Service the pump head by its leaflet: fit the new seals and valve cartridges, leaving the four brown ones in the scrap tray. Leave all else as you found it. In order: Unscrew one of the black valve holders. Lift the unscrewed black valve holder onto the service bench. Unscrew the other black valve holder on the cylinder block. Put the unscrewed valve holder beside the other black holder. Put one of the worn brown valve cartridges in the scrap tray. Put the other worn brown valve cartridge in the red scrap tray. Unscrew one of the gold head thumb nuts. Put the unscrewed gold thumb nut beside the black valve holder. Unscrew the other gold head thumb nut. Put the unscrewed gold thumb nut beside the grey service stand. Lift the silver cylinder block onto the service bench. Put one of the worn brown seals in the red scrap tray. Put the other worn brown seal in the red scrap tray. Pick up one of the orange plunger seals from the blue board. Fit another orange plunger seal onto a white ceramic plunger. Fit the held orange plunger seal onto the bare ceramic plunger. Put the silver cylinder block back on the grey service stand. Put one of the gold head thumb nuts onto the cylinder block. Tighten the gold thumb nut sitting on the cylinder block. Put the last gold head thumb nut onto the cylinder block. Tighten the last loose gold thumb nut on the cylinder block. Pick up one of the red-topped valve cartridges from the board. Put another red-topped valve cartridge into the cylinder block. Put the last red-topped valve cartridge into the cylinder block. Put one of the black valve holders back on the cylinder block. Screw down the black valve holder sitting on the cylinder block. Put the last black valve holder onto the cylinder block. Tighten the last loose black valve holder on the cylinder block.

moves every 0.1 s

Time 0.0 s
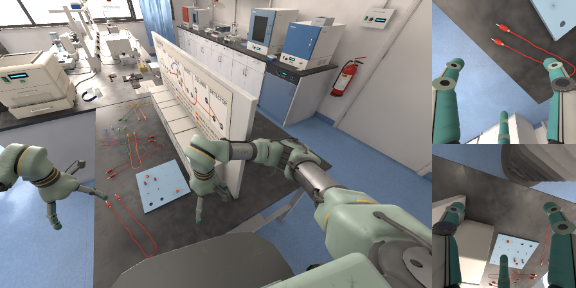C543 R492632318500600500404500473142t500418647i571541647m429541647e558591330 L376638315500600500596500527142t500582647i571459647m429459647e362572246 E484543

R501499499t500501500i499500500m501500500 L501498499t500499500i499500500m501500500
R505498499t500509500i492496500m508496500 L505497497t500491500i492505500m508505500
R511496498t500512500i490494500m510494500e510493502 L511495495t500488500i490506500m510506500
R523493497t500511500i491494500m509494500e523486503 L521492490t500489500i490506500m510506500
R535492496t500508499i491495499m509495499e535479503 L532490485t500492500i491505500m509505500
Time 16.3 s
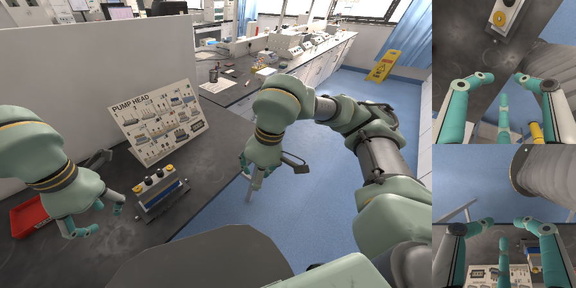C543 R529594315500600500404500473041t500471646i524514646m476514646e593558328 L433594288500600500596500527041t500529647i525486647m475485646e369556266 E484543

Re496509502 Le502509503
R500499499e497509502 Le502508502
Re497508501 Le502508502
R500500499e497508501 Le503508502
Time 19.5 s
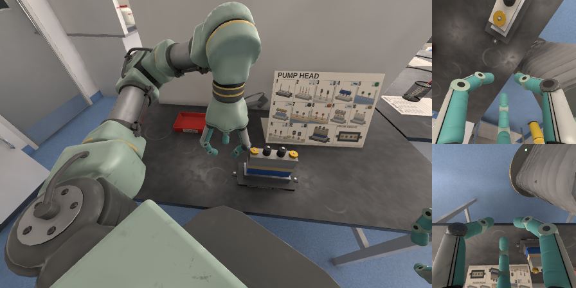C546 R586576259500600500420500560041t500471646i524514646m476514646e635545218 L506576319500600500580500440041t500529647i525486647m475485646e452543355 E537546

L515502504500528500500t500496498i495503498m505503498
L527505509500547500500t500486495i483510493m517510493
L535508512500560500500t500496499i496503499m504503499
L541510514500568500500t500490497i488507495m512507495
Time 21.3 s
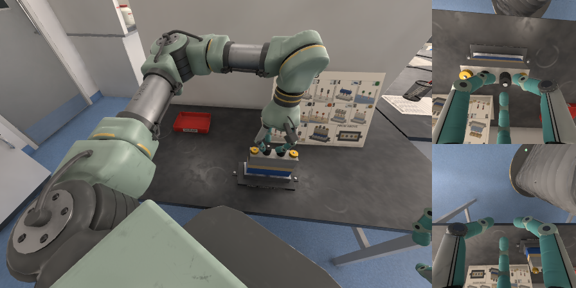C546 R586576259500600500420500560041t500471646i524514646m476514646e635545218 L540586331500600500411500455035t500526647i522487647m478487647e474533352 E537546

L497503498
L497506498
L497508499
L498508499
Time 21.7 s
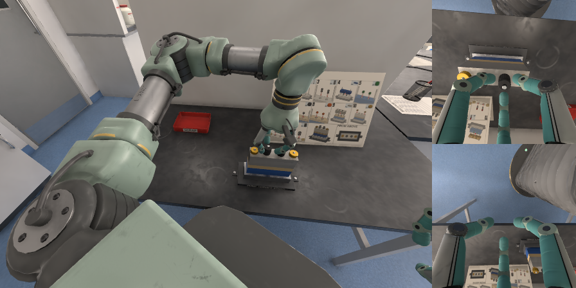C546 R586576259500600500420500560041t500471646i524514646m476514646e635545218 L540588330500600500411500454035t500526647i522487647m478487647e474535353 E537546

L498507499
hold
hold
hold
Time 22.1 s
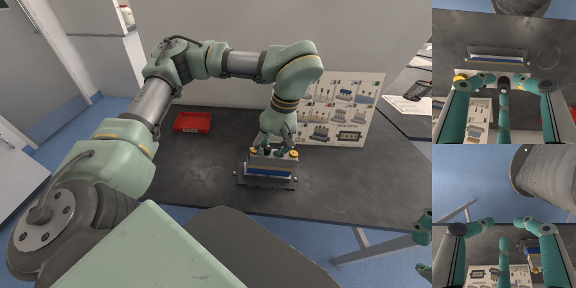C546 R586576259500600500420500560041t500471646i524514646m476514646e635545218 L540590330500600500411500454035t500526647i522487647m478487647e474536353 E537546

hold
L499499500500498500500t500495500i496502500m504502500
L499499500500496500500
L499499500500494500500t500495500i496502500m504502500
L499499499500492500500t500495500i496503500m504503500
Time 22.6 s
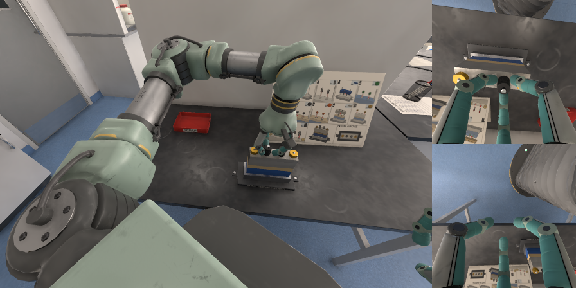C546 R586576259500600500420500560041t500471646i524514646m476514646e635545218 L540590331500600500413500451026t500521647i519489647m481489647e474536353 E537546

L499499499500481500500t500495500i496503500m504503500
L499499499500469500500t500495500i496502500m504503500e502512502
L499499499500460500500t500497500i495502500m501500500
L499500500500455500500t500501500i494500500
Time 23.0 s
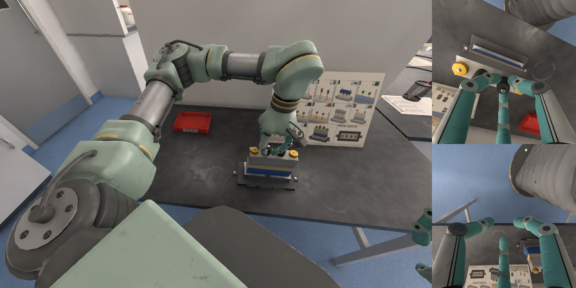C546 R586576259500600500420500560041t500471646i524514646m476514646e635545218 L540590330500600500433500426020t500516647i517497647m483489648e474538354 E537546

L499500501500453500500i493498500
L500501501500452500500t500495498i493497498m507506497
L499501501500452500500t500489496i488498494m513509493
L498502501500454501500t500486494i483500491m518512490
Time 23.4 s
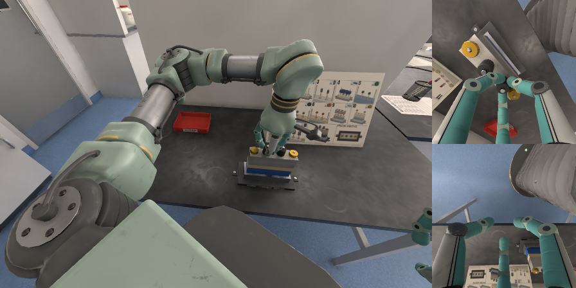C546 R586576259500600500420500560041t500471646i524514646m476514646e635545218 L540590330501600500479500402017t500514646i515503645m484488647e474542354 E537546

L498501501500466501500t500489495i484498493m517513490
Li483496494m515514491
Li483494494
Lt500490495m512517491
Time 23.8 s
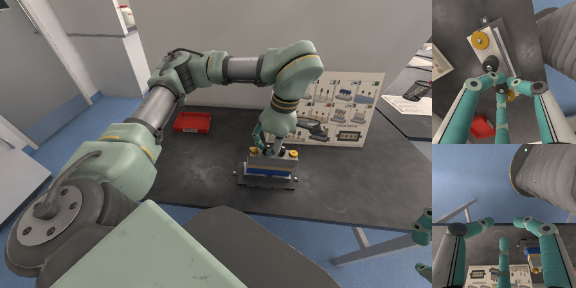C546 R586576259500600500420500560041t500471646i524514646m476514646e635545218 L540590330500600500501500400016t500513646i515505644m487486646e475543354 E537546

hold
Li483492494
L499500502500492500500
L499500502500479500500i483491495m511518491
L498500502500462500500e502513501
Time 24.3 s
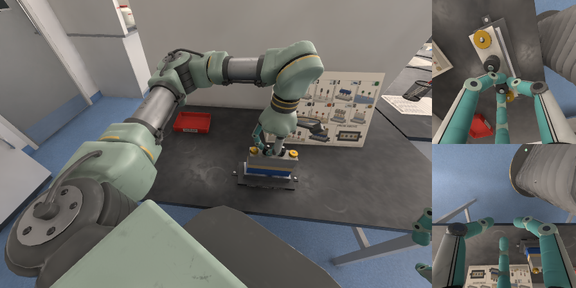C546 R586576259500600500420500560041t500471646i524514646m476514646e635545218 L540590330500600500509500400015t500513646i515505644m487486646e475544354 E537546

L498499502500446500500m511519491
L498499502501435500500i482489495m510520491
L498498502501429500500e506519500
L498498502500427500500t501489494i484484497m507523491
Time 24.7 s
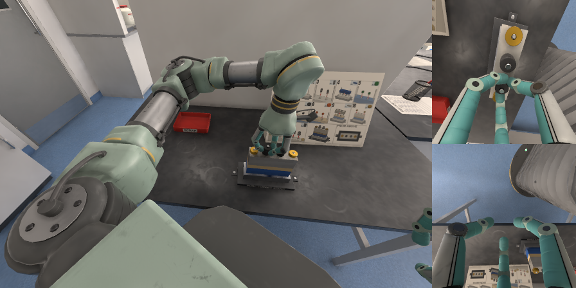C546 R586576259500600500420500560041t500471646i524514646m476514646e635545218 L540590330500600500566500425015t500513646i513507643m489485646e476548354 E537546

L497498502500426500500e503514500
L496499501500426500500e501506500
L495499498500426500500t501489495i483490495m514517491e500502500
L495499497500426500500i484493495m517514491e500502500
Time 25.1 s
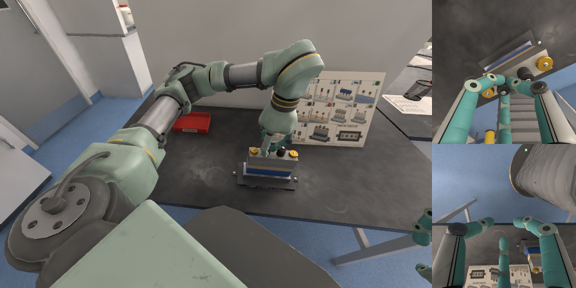C546 R586576259500600499420500560041t500471646i524514646m476514646e634544218 L540590331500600501599500487015t500513646i513501644m481492647e476551354 E537546

L496499496499426500500e500503500
Re500501500 L496499495499426500500i485494495m518512491e501501500
L497499495499426501500e500500500
L498499495500427501500e501500500
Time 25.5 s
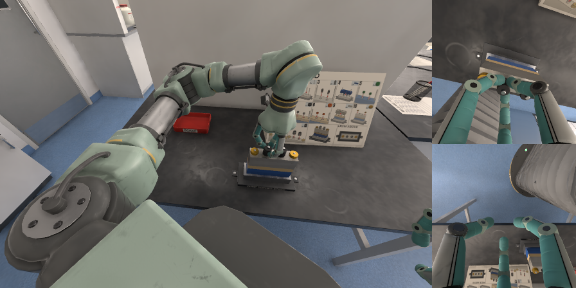C546 R586576259500600499420501560041t500471646i524514646m476514646e635545217 L540590331500600500570499571015t500513646i513501645m481491647e476552354 E537546

L499499495500427501500m518511490e504500499
L500499495500427501500e502501500
L501499496500427500500e504501499
L501498496500427500500i486494495m519511490e504500499
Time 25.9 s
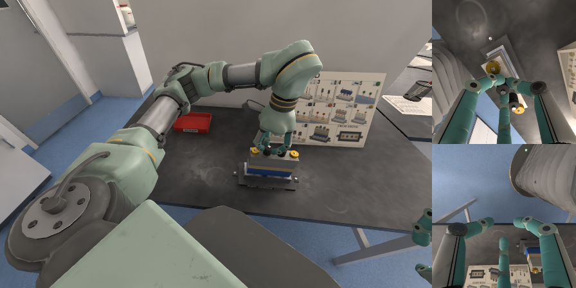C546 R586576259500600500420501560041t500471646i524514646m476514646e635545218 L539590331500600500497500600015t500513646i513501645m483489647e477552354 E537546

L502499497500426500500e504501499
L501499497500425501500t500489494m513519491e504499499
L501500497499425501500t500488493i484489496m509523491e504499499
L502500497499425502500i484487496m507524491
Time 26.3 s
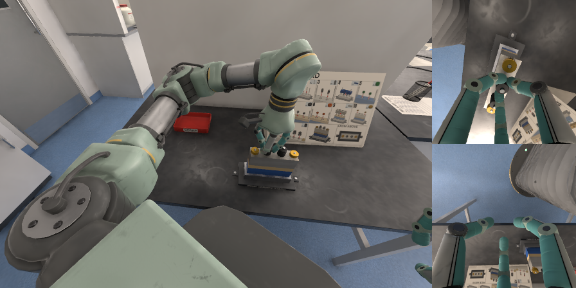C546 R586576259500600500420501560041t500471646i524514646m476514646e635545218 L540590331501600500426501567015t500513646i514504644m488485647e476552354 E537546

L502499498500426502500
L503499499500438501500
L502499501500460500500
L502499502500480500500
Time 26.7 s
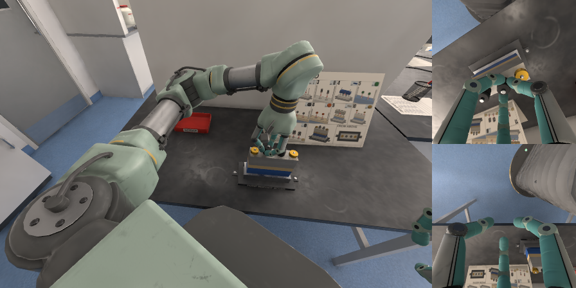C546 R586576259500600500420500560041t500471646i524514646m476514646e635545219 L540590331500600499400500503015t500514646i513501645m483489647e478555354 E537546

Li484492496m516516490
hold
hold
Lt500491495i490498496m513511493
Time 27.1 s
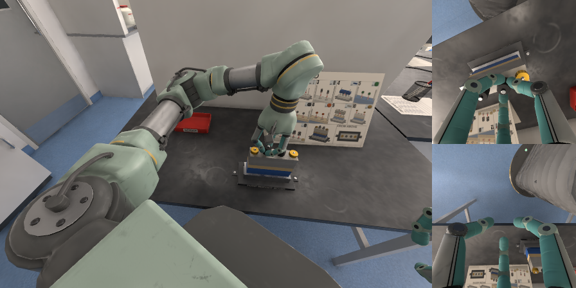C546 R586576259500600500420500560041t500471646i524514646m476514646e635545219 L540590331500600499400500497015t500514646i513501645m483489647e478555354 E537546

Lt500497499i496498499m504504498
Lt500501500i501499500m499500500
Lt500502500i501497500m498499500
Lt500503499i502496500m496499500
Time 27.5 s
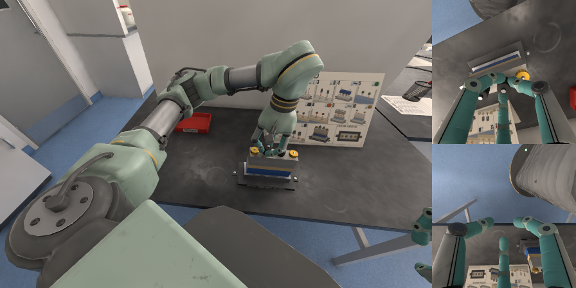C546 R586576259500600500420500560041t500471646i524514646m476514646e635545218 L540590331500600499400500497020t500517647i516503645m483488647e478555354 E537546

Lt500503499i502495500m496498500
Lt500509500i510490501m493497500
Lt500509500i510488501m496499499
Lt500506501i507484501
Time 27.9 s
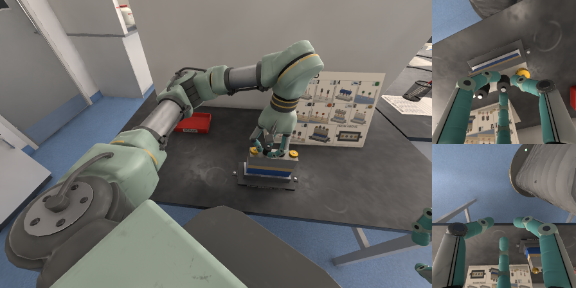C546 R586576259500600500420500560041t500471646i524514646m476514646e635545218 L540590331500600499400500497033t500523646i524495646m477486647e478555354 E537546

Lt500504501i500491501
L498498499500501500500t500504501i497496500
L498494499500506500500i497500500
L498489499500514500500t500505501i498501500
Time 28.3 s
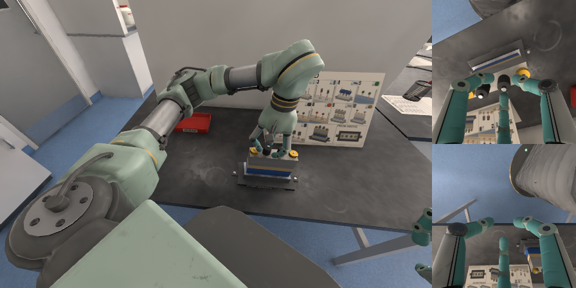C546 R586576259500600500420500560041t500471646i524514646m476514646e635545218 L540590331500600499400500497037t500524646i524486646m477487646e478555354 E537546

L499488500500532500500
L499491500500550500500t500500501
L500495499500563500500t500498500
L499497499500569500500
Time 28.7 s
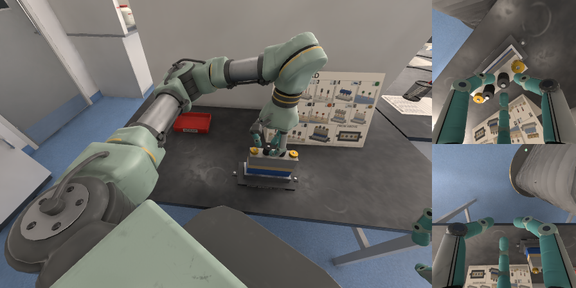C546 R586576259500600500420500560041t500471646i524514646m476514646e635545218 L540587331499600499409500542038t500528647i523487646m477487646e477549354 E537546

L499497499500571500500
L499497499500572499500
L499497499500572499500
L499497499500572500500
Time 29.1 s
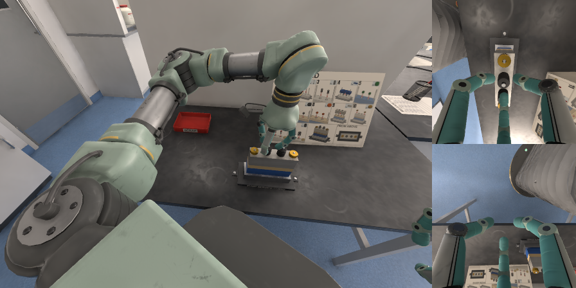C546 R586576259500600500420500560041t500471646i524514646m476514646e635545218 L540587331500600500467500594037t500527647i523487646m477487646e475542354 E537546

L499498499500572500500
L499498499500572500500
L499498500500572500500
L498497500500572500500
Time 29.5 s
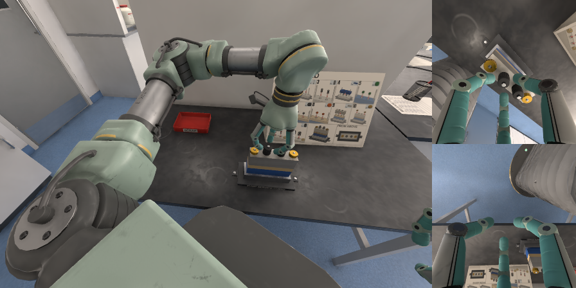C546 R586576259500600500420500560041t500471646i524514646m476514646e635545218 L540586331499600500545500589037t500527647i523487646m477487646e474537353 E537546

L498497500500572500500
L499497499500572500500
L499498499500572500500
L500498499500572500500
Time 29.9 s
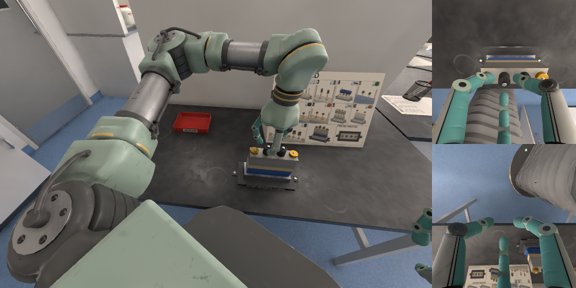C546 R586576259500600500420500560041t500471646i524514646m476514646e635545218 L540586331500600501595500530037t500527647i523487646m477487646e473531352 E537546

L499498499500572500500
L499498499499572500500
L499498499499572500500
L499498499500573500500e500494498
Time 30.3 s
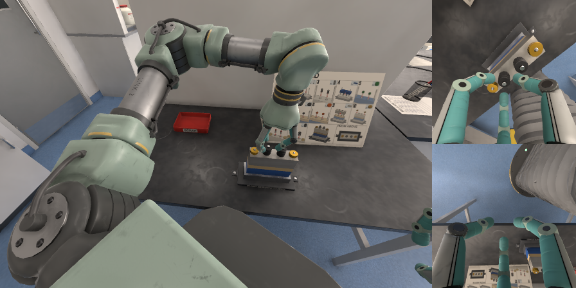C546 R586576259500600500420500560041t500471646i524514646m476514646e635545218 L540586331500600500588500452037t500527647i523487646m477487646e473527351 E537546

L499497499500573499500
L499498499500572500500
L499499500500570500500
L499502500500565500500
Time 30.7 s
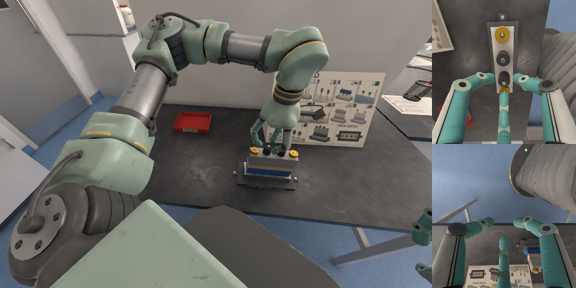C546 R586576259500600500420500560041t500471646i524514646m476514646e635545218 L540585331500600500527500404037t500527647i523487646m477487646e472525350 E537546

L498507500500547500500
L498512499500527500500
L498511499
hold
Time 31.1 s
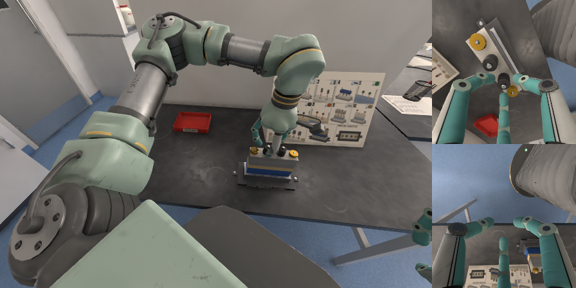C546 R586576259500600500420500560041t500471646i524514646m476514646e635545218 L540588331500600500486500401037t500527647i523487646m477487646e472525350 E537546

hold
hold
hold
L499501499500498500500t500495500i496502500m504502500
L500503500500496500500
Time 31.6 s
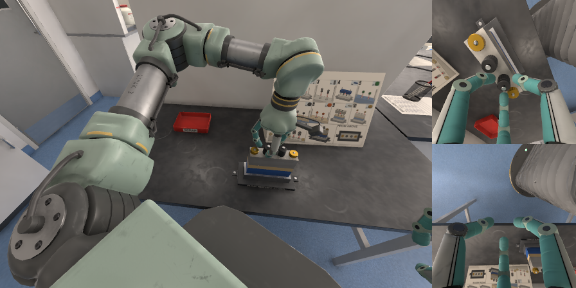C546 R586576259500600500420500560041t500471646i524514646m476514646e635545218 L540589331500600500486500401034t500524647i522488646m478487646e472526350 E537546

L501503500500494500500t500495500i496502500m504502500
L501501500500492500500t500495500i496502500m504502500
L500500499500481500500t500495500i496502500m504502500
L499499499500469499500t500495500i496502500m504502500
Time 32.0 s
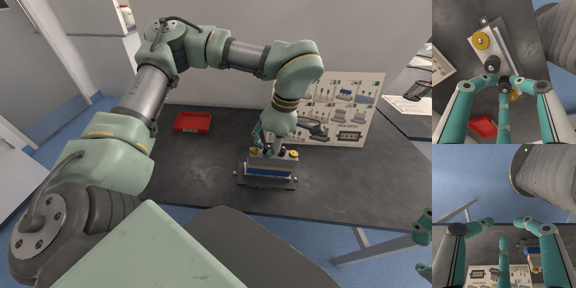C546 R586576259500600500420500560041t500471646i524514646m476514646e635545218 L540590331500600500496500400025t500520647i518490647m482489646e473526351 E537546

L499499499500459499500t500500499i496503500m504503500
L500499500500455500500i496503500m504503500
L500499499500454500500t500498499i499500499m501501499
L500499499500454500500t500493498i494503497m506504497
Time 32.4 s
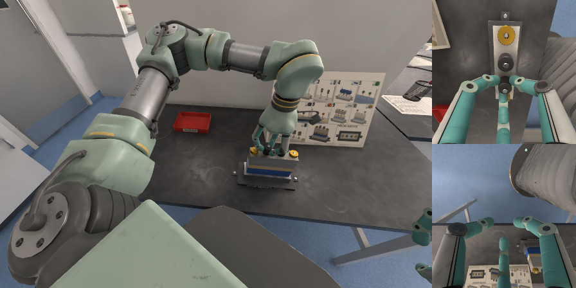C546 R586576259500600500420500560041t500471646i524514646m476514646e635545218 L540590331500600500547500412020t500519646i515492647m485489647e473528351 E537546

L500499498500453500500t500488496i489506493m511508493
L499499498500455500500t500489495i488507493m513510492
L499499499500467500500t500492497i491506495m510509494
Lt500491496i489506494m510511493
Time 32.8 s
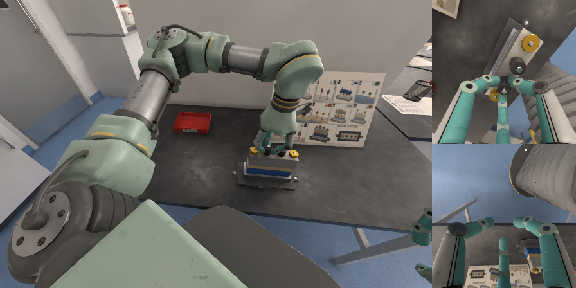C546 R586576259500600500420500560041t500471646i524514646m476514646e635545218 L540590331500600500581500441018t500516646i514492646m486488646e473530352 E537546

Lt500490496i488507494m512511493
L500498498t500488495i487508493m513512492
hold
hold
L500498499500486500500
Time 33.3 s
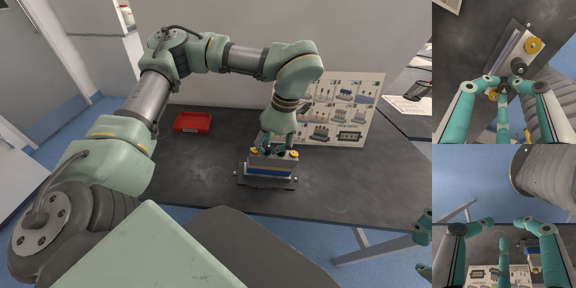C546 R586576259500600500420500560041t500471646i524514646m476514646e635545218 L540590331500600500583500444017t500516646i514492646m486488646e473531352 E537546

L500498498500470500500
L500498498500450500500
L500498498500437500500
L500498499501429500500
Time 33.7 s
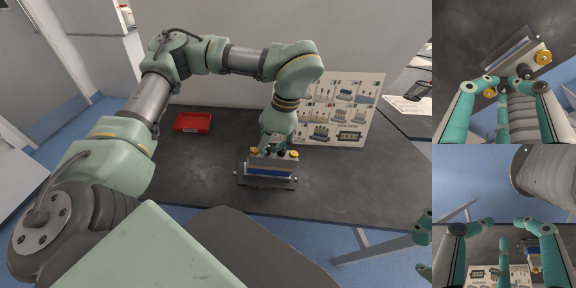C546 R586576259500600500420500560041t500471646i524514646m476514646e635545218 L540590331500600500599500484017t500516646i514492646m486488646e473533352 E537546

L500498499500425500500e504517503
L500498499500423500500i486508492m512514492
L500498499500423500500
L501498499500423500500
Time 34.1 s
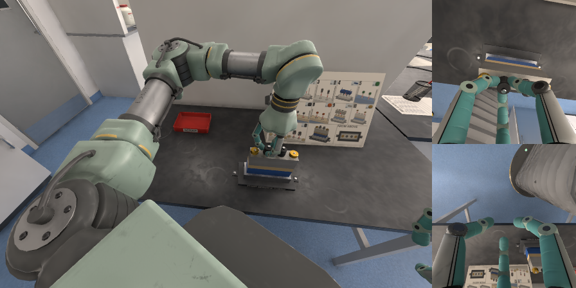C546 R586576259500600500420500560041t500471646i524514646m476514646e635545218 L540590331500600500578500563017t500516646i514492646m486488646e474538353 E537546

L501498499500423500500
L501498499501422500500
L502498499501422500500
L502498500501422500500
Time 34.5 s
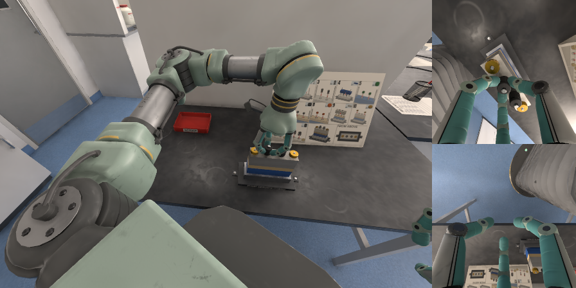C546 R586576259500600500420500560041t500471646i524514646m476514646e635545218 L540590331499600500504500600017t500516646i514492646m487489646e475542354 E537546

L502498500500423500500t500488494i485507492m511513493e506521501
L502499500500423499500
L501499500500422500500i482503492m503517494
L501500500500422501500t500486493m500519495
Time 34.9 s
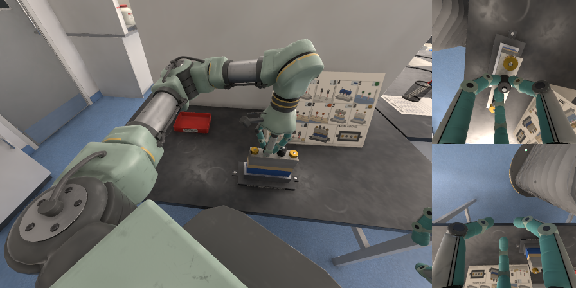C546 R586576259500600500420500560041t500471646i524514646m476514646e635545218 L540590331501600500428501570017t500517647i516494646m493486645e476549354 E537546

L501499500500425501500
L501498501500445501500
Li487505493m507515494
L500499502500487500500
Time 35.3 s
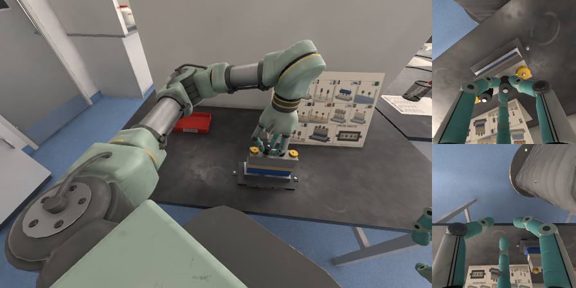C546 R586576259500600500420500560041t500471646i524514646m476514646e635545218 L540590331499600499401499511017t500518647i512492646m486490646e478553354 E537546

Li489506493m509514493
hold
hold
L499499502501502499500t500492496i494503497m505506497
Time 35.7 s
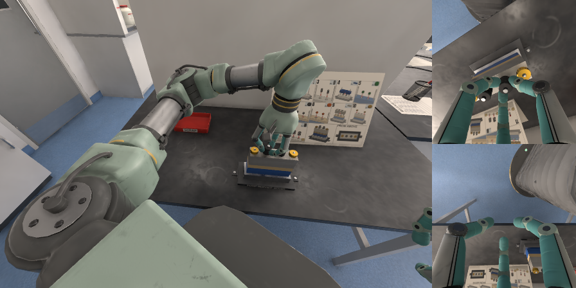C546 R586576259500600500420500560041t500471646i524514646m476514646e635545218 L540590331499600499400499507017t500518647i512492646m487490646e478553354 E537546

L499498502501505499500t500499500i499500500m500500501
L499494502500516499500t500501500i501499500m499499500
L499489502500528500500t500503500i502499500m497499500
L499488501500547500500t500503499i502498499m496499499
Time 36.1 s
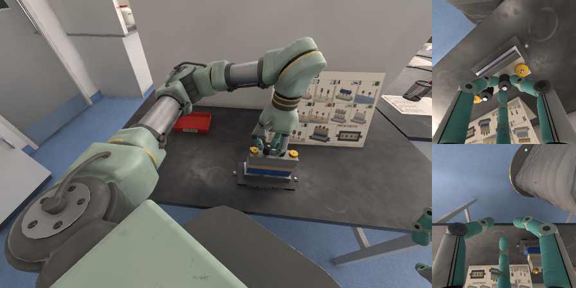C546 R586576259500600500420500560041t500471646i524514646m476514646e635545218 L540589331500600499402500521022t500521648i515490647m486489646e478552354 E537546

L499489500500562500500t500504499i504498499m495499500
L499493499500572500500i505499499e497480499
L499496499500576500500t500501500i505499500m497500501e497483499
L499498499500578500500i503500501
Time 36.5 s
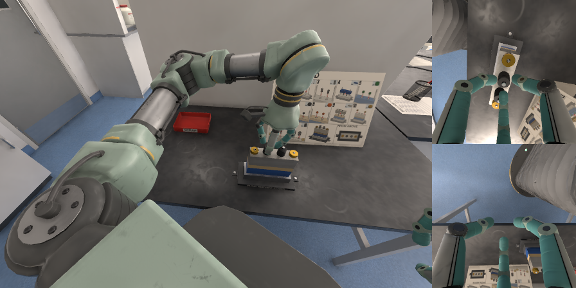C546 R586576259500600500420500560041t500471646i524514646m476514646e635545218 L540586331499600500450500586031t500524647i520488646m481488646e477544354 E537546

L498498499500579500500
L498498499500579500500
L499498500500579499500
L499498500500579499500
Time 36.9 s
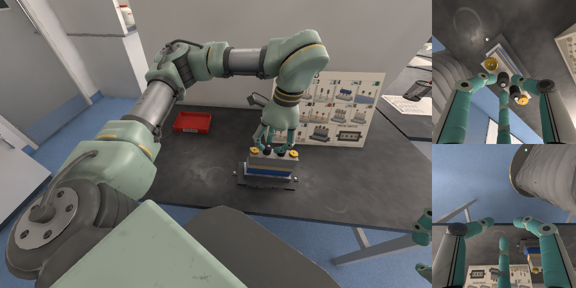C546 R586576259500600500420500560041t500471646i524514646m476514646e635545218 L540586331499600500535500594031t500523647i521488647m480488647e475538353 E537546

L499499500500579500500
L499499499500579500500
L499499499500579500500
L499498499500579500500
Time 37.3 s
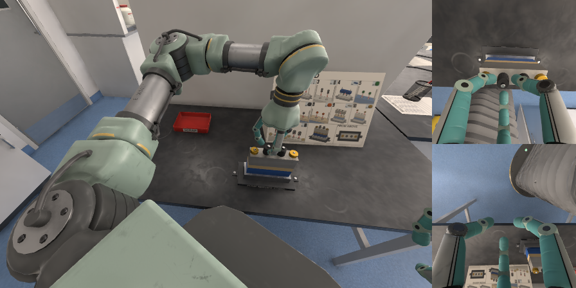C546 R586576259500600500420500560041t500471646i524514646m476514646e635545218 L540586331500600501594500533031t500523647i521488647m480488647e474533352 E537546

L499498499500579500500
L499498499500578500500
L499499499500578500500e500492498
L499499500500579500500
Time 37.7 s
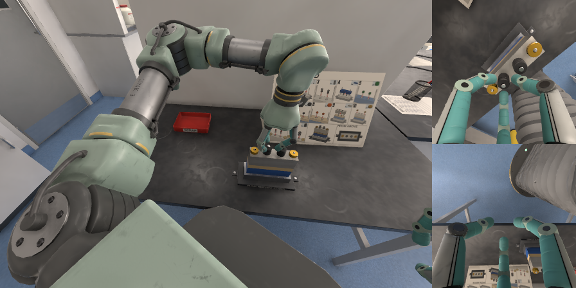C546 R586576259500600500420500560041t500471646i524514646m476514646e635545218 L540586331500600501586500449031t500523647i521488647m480488647e473529351 E537546

L499499500500579500500
L499499500500579500500
L499499499500579500500
L499500499500579500500
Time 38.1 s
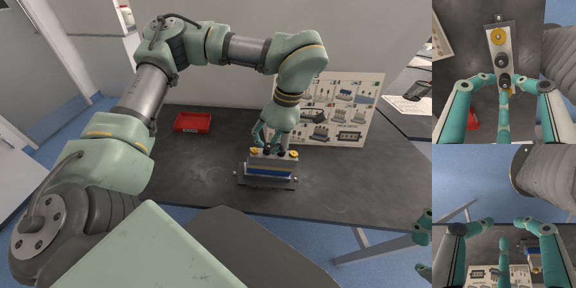C546 R586576259500600500420500560041t500471646i524514646m476514646e635545218 L540586331500600500527500404031t500523647i521488647m480488647e473526350 E537546

L499502499500579500500
L499504499500579500500
L499505499500575500500
L498504499500555500500
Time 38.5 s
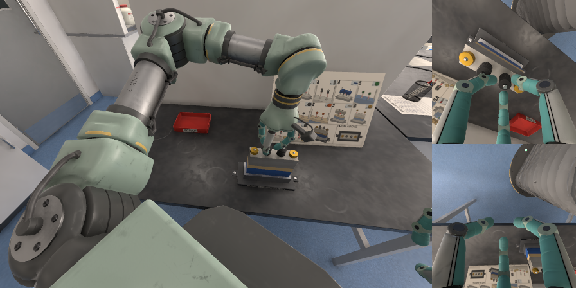C546 R586576259500600500420500560041t500471646i524514646m476514646e635545218 L540588331501600500436500423029t500523647i518488646m480488647e473523350 E537546

hold
hold
Li503499501
Li504499501
